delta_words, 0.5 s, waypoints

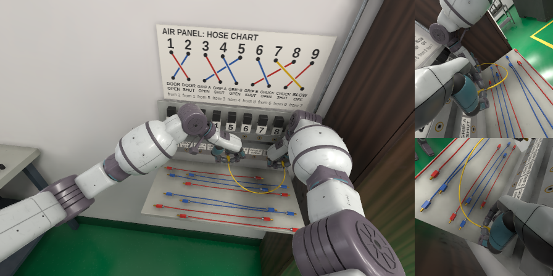R 367 609 579, 51 85 12, -85 48 22, 0, tips 26 46 132, 28 73 135, 9 55 78. L 108 539 529, 12 98 18, -99 12 -2, 0, tips 25 -44 133, 27 -72 135, 9 -56 80. Base. Camera 708, 3 63 78, 100 -4 0

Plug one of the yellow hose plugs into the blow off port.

R left 1 up 4 away 7 tipaway 3 ccw 2t501515492i502485491m500500501 L right 0t500498499i501504498m500500500 B500500500
